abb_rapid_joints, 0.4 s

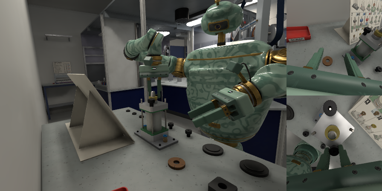R joints 125 32 -97 108 -105 108 -5, 463 -111 1014, 1 0 -100, 72 -70 0, 24. L joints 70 59 -61 129 66 -47 -141, 532 111 985, 60 -67 -44, -74 -67 0, 57. Torso joints 235. Base. Camera 893 317 1125, -64 -74 -18, -75 66 -5
T_ROB_R: MoveAbsJ [125.1,31.8,-97.0,107.9,-105.3,107.9,-5.5], vmax, fine, tool0;
T_ROB_R: g_MoveTo 23.6;
T_ROB_L: MoveAbsJ [70.4,58.8,-60.5,129.1,66.4,-46.9,-141.5], vmax, fine, tool0;
T_ROB_L: g_MoveTo 56.5;
Set_torso [235.3];
Set_base [0.0,0.0,0.0];

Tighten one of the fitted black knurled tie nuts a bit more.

T_ROB_R: MoveAbsJ [125.1,31.8,-96.9,107.7,-105.3,108.0,-5.1], vmax, fine, tool0;
T_ROB_R: g_MoveTo 38.6;
